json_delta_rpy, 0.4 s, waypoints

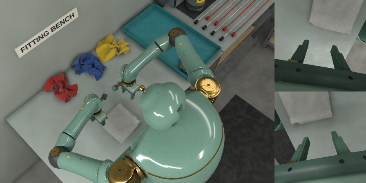R 442 -112 923, 0 5 -100, 100 0 0, 55. L 445 106 920, 0 -5 -100, -100 -1 0, 55. Base. Camera -127 427 2330, 34 -36 -87, -73 -69 1

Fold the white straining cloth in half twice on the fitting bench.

{"right": {"position": {"x": -0.3, "y": -0.2, "z": 0.0}, "rotation": {"roll": 0.2, "pitch": -0.1, "yaw": -0.2}, "grip": 0.47}, "left": {"position": {"x": 0.4, "y": 0.3, "z": 0.2}, "rotation": {"roll": -0.3, "pitch": 0.1, "yaw": -0.3}, "grip": 0.47}, "base": {"forward": 0.1, "left": 0.1, "turn_left": 0.0}}
